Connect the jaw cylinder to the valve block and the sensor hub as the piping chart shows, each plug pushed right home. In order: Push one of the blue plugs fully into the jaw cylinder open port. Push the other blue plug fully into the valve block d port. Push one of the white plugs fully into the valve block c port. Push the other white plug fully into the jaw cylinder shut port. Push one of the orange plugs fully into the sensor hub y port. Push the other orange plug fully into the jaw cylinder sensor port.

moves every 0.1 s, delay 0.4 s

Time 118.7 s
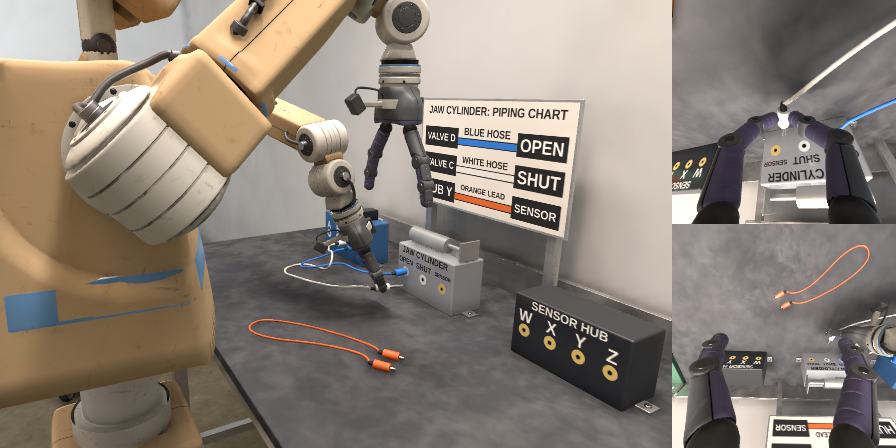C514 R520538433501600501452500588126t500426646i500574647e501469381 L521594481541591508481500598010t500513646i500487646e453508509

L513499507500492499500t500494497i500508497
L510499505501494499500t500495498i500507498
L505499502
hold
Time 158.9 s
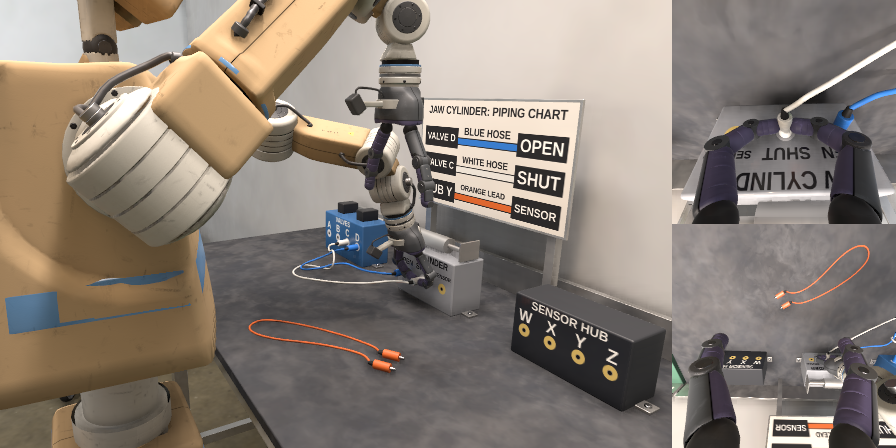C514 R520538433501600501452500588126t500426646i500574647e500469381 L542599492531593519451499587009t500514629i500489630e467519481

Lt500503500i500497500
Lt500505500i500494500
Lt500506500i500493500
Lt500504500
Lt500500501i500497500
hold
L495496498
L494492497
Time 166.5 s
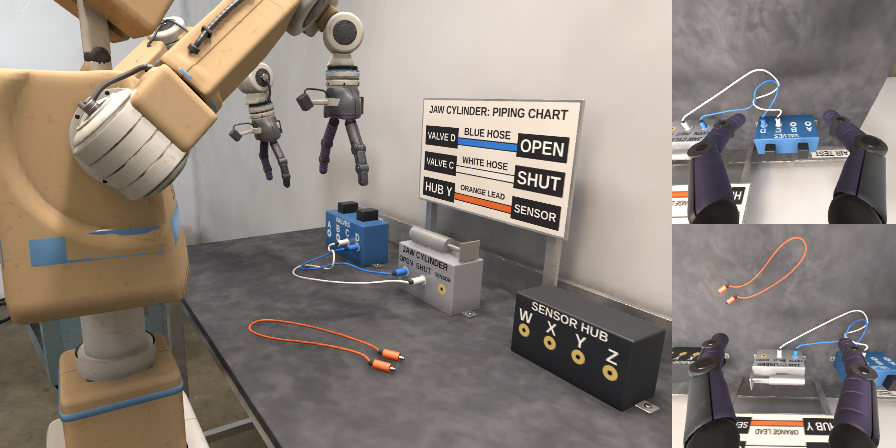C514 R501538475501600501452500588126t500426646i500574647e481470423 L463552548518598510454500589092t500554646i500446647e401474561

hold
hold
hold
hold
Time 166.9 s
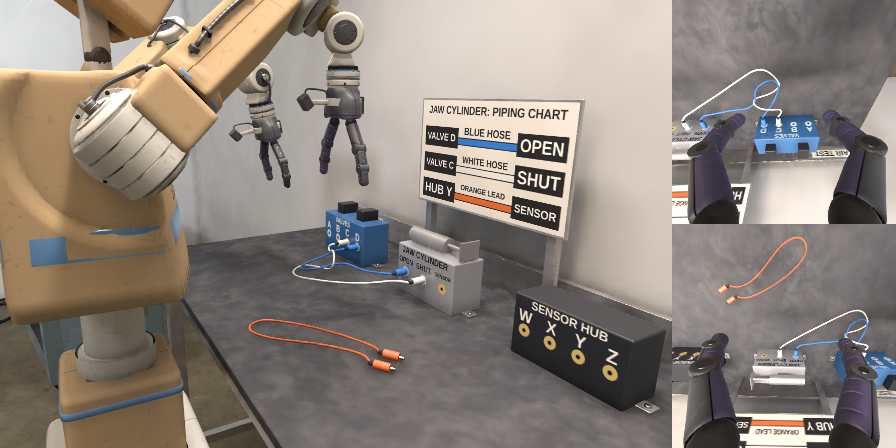C514 R501538475501600501452500588126t500426646i500574647e481470423 L463552547518598510454500589092t500554646i500446647e401473561

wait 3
R501502490500503498500t500502500i500499500
R502505481500507496500t500506502i500491503e514495479
R505510471501511495500t500504500i500496500e518493468
R507514465501514493500t500504499i500497499e517493464
R507517463501515493500t500502499i500499498e514495466
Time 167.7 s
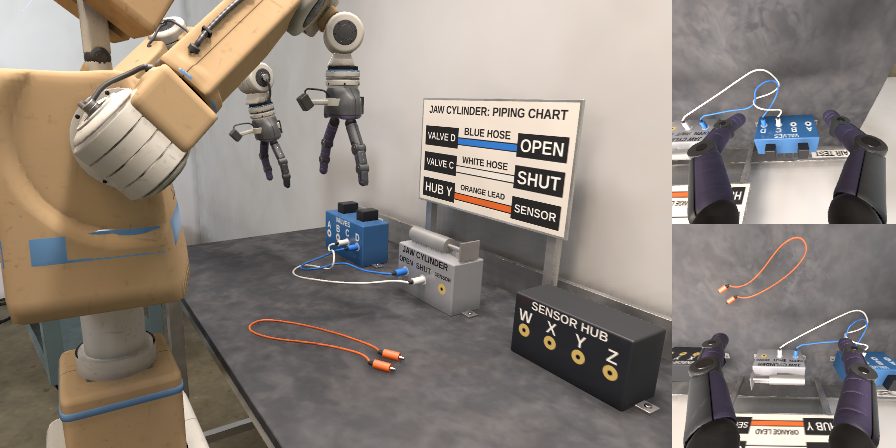C514 R501538475501600501452500588126t500426646i500574647e481470423 L463552547518598510454500589092t500554646i500446647e401474561

R506519463501515493500t500508499i500493499e509494470
R505522465500515493500t500505502i500491502e506495475
R505523466500516493500t500513502i500479503e506498482
R505525468501516493500t500506500i500496500
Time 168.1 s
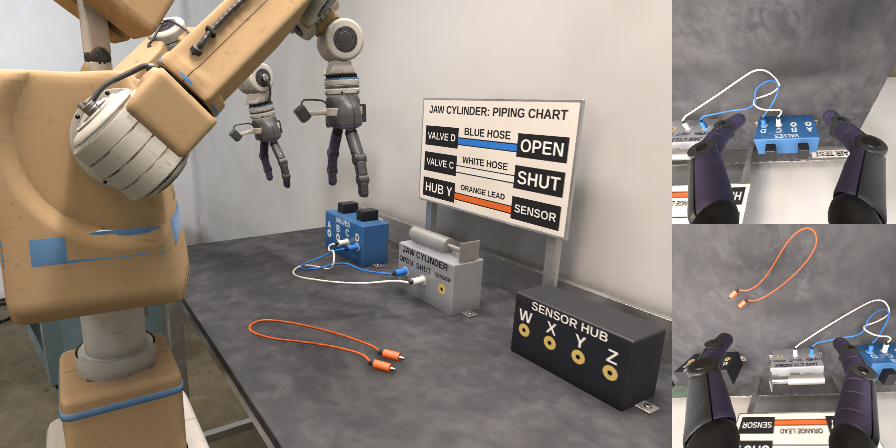C514 R504542465509600501465502594120t500431647i500568648e488467411 L463552547518598510454500589092t500554646i500446647e401474561

R505526470501515493500t500506498i500495498 L499499499
R505528472500515493500t500503498i500503497
R504529473500515492500t500506499i500499499
R503530475500515492500t500501500i500496500
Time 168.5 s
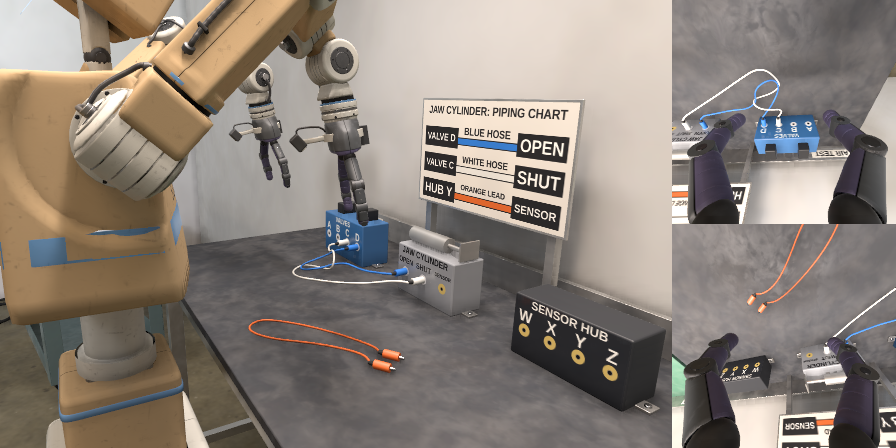C514 R506551451519598498486504599102t500439648i500558648e491465400 L463552547518598510454500589092t500554646i500446647e401474561

R503530475500515492500t500502500i500495500e509514509
R504532476501516493500t500502500i500495500
R504533477501515493500t500509499i500495500
R505535480500513495500t500508498i500495500
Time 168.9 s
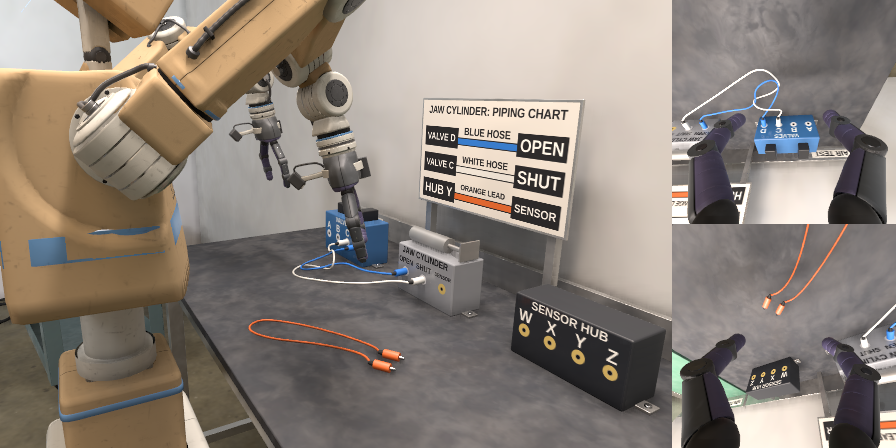C514 R509563439528596494508504600090t500447646i500554646e496469397 L463552547518598510454500589092t500554646i500446647e401474561

R505537482500510496500t500502500i500495499
R505536485500508498500t500499501i500495497e512527510
R503534487500506499500t500501500
R502527491500504500500t500503501i500491499
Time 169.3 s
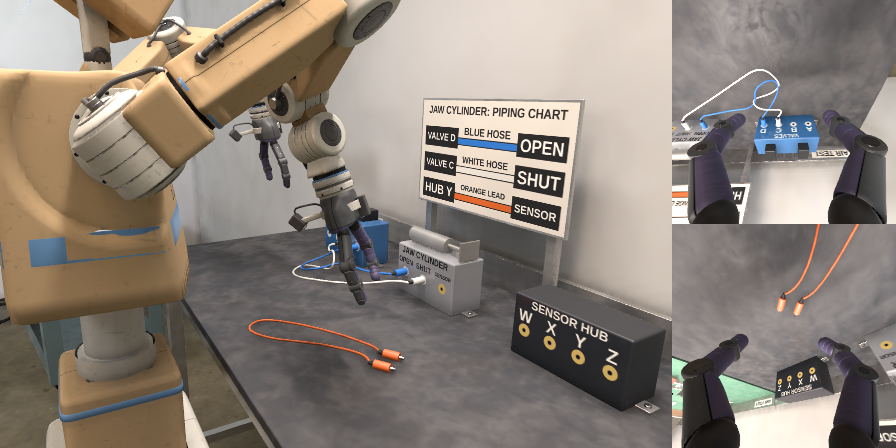C514 R511576430536593488530501595081t500451646i500548647e500476400 L463552547518598510454500589092t500554646i500446647e401474561

R501519493500503500500t500512500i500483497
R501510496t500502498i500502500
Ri500507500
hold
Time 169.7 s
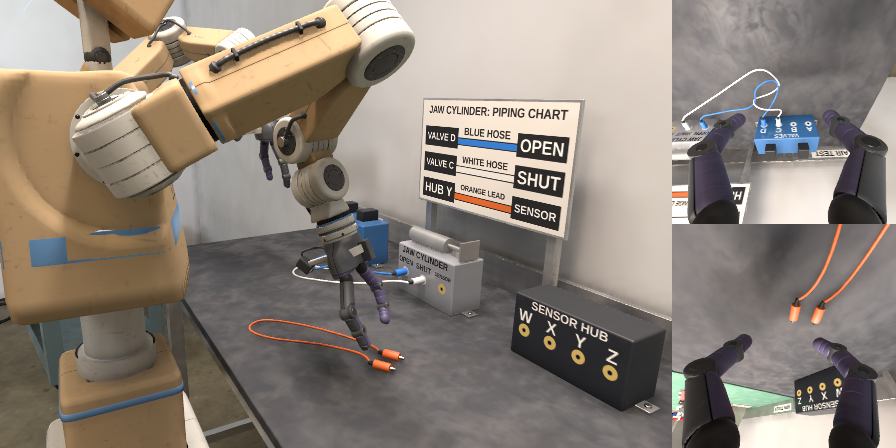C514 R513591423537591483542501591071t500454646i500542644e505488405 L463552547518598510454500589092t500554646i500446647e401474561

hold
Rt500499500
hold
hold
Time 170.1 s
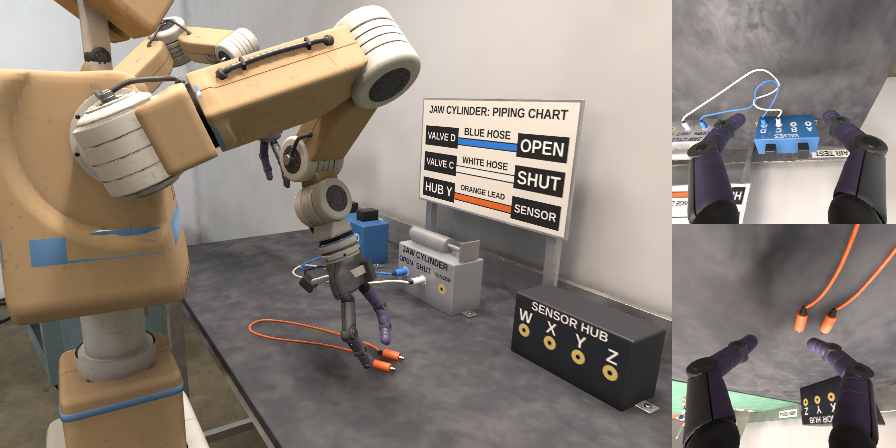C514 R514597422536591481544501590061t500460644i500538644e507492406 L463552547518598510454500589092t500554646i500446647e401474561

hold
hold
R498498499
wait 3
R499500498t500496503i500504503
R499502497501502500500
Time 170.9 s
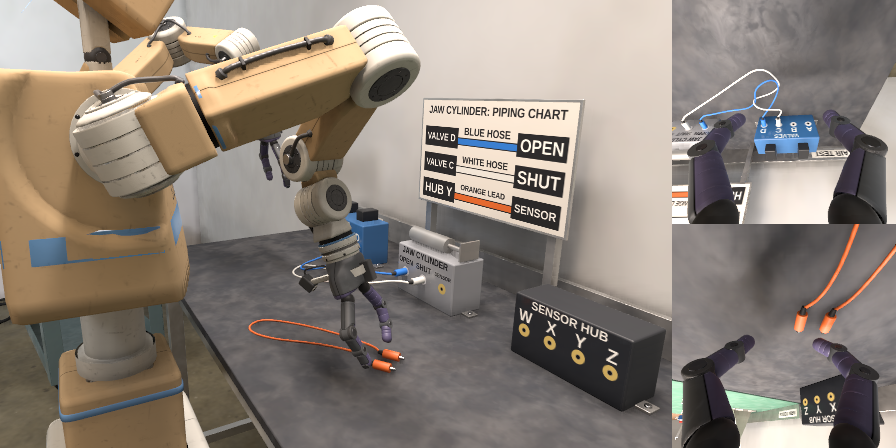C514 R514597422536591481544501590067t500458644i500542644e507492406 L463552547518598510454500589092t500554646i500446647e401474561

R499504497501503500500t500497502i500503502
R499504497501503500500
R499504497500502500500
R499504497
R500505498
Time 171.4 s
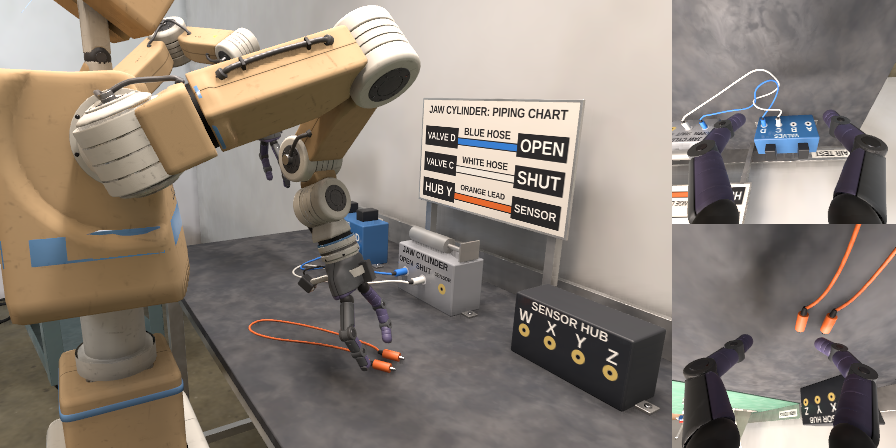C514 R514597421536591482545500589074t500454646i500545646e507493406 L463552547518598510454500589092t500554646i500446647e401474561

R500505499
R500505499
R499505499
R498505499
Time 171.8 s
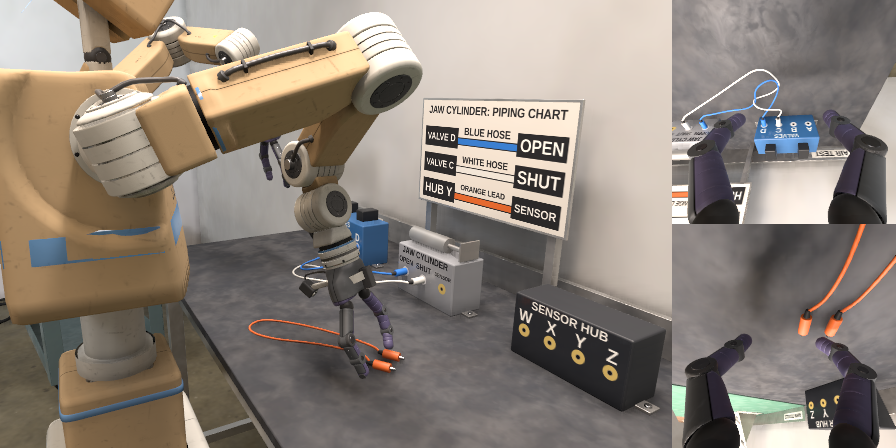C514 R513599420535591481548500588076t500454646i500546646e508495406 L463552547518598510454500589092t500554646i500446647e401474561

R498504500
R499504500
R499505499
R499505499e504509497
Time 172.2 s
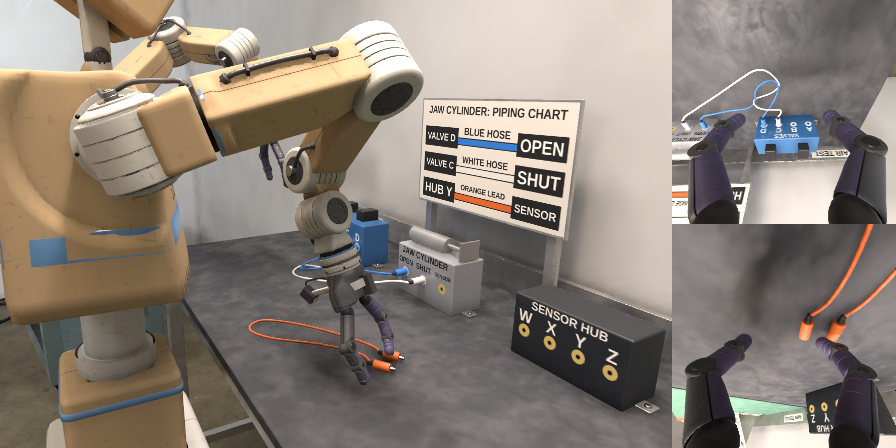C514 R514602420535591481548500588076t500454646i500546646e508497406 L463552547518598510454500589092t500554646i500446647e401474561

R499503499
R500501500e504508495
R501500501
R502500503
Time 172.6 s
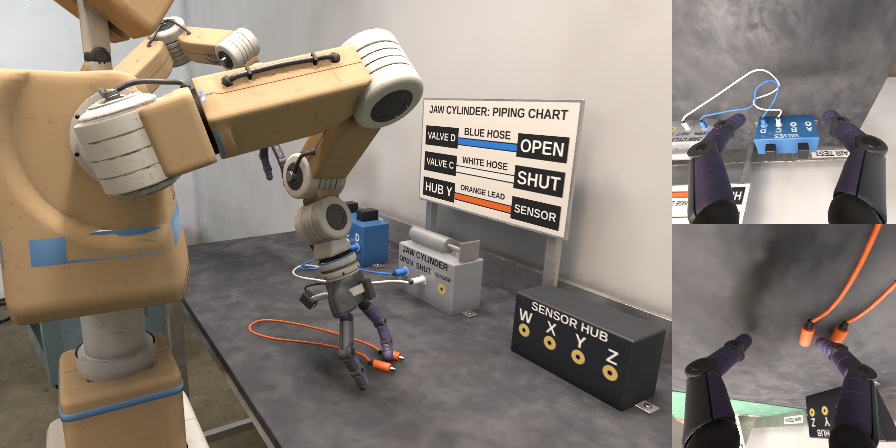C514 R513604420536591481548500588076t500454646i500546646e509499407 L463552547518598510454500589092t500554646i500446647e401474561

R502499505
R502499505
R502499504
R502499504
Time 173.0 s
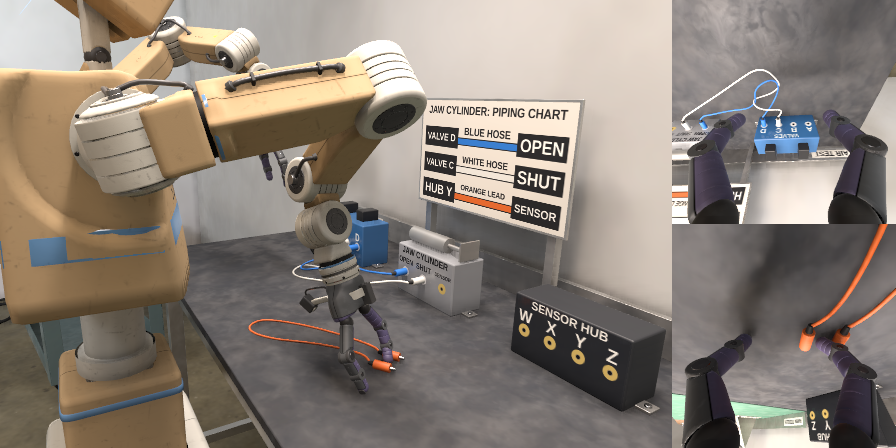C514 R514606421535592481548500588076t500454646i500546646e510502406 L463552547518598510454500589092t500554646i500446647e401474561

R502499504
R502499504
R502499504t500505496i500495496
R502499503t500509490
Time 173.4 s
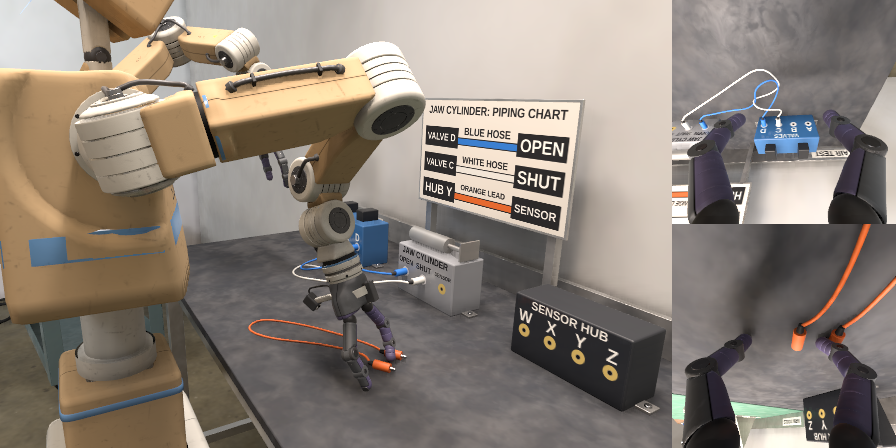C514 R515606423535591481548500588076t500454646i500546646e510502407 L463552547518598510454500589092t500554646i500446647e401474561

R501499502t500511487i500489487
R501499501t500511488i500488487
R501500501t500509493i500489490
R501502500t500505497i500490496
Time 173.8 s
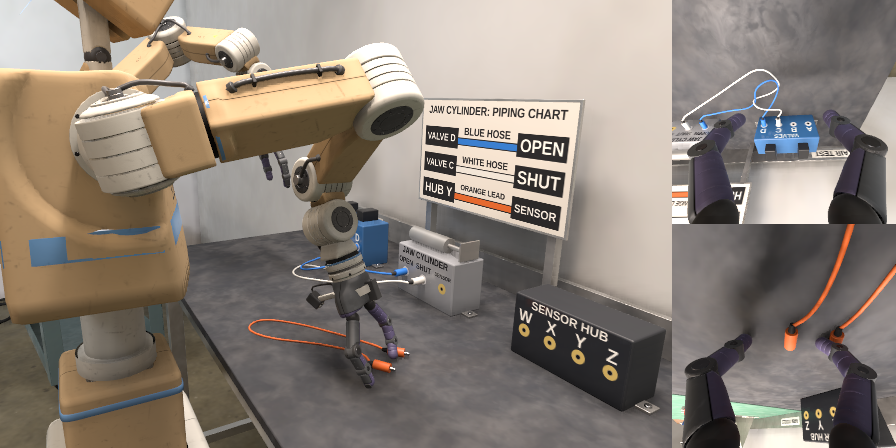C514 R516606425535591481548500588073t500455645i500544646e509503408 L463552547518598510454500589092t500554646i500446647e401474561

R501502500i500491499
Rt500502499i500494499
Rt500505499
R499499499
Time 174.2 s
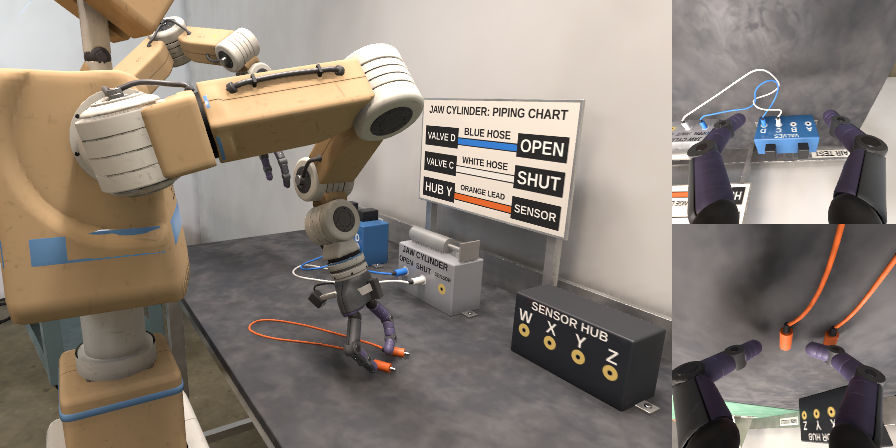C514 R517606426535591481548500588044t500469631i500530632e509503408 L463552547518598510454500589092t500554646i500446647e401474561

Rt500505499i500495498
Rt500503500i500499500
Rt500501499i500495498
Rt500498501i500501501
